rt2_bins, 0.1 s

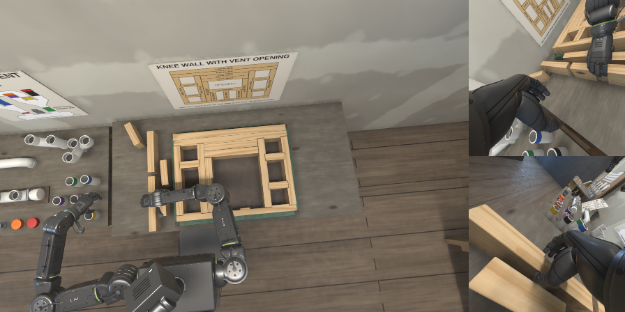R 369 214 80, 0 -3 -100, 1 100 -3, 42, tips 13 12 104, 18 66 106, 3 67 105, -11 67 103, -23 69 92. L 383 422 249, 0 -1 -100, -88 48 0, 48, tips 13 -9 104, 18 -70 105, 3 -69 105, -10 -70 102, -23 -72 92. Base. Camera 304 -232 1460, 20 -1 -98, -10 -100 0

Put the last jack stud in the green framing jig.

0 128 128 126 128 128 128 123 128 128 128 128 128 128 128 128 128 128 128 128 128 128 128 128 128 128 128 128 128 102 128 128 128 128 128 128 128 128 128 128 128 128 128 128 128 128 128 128
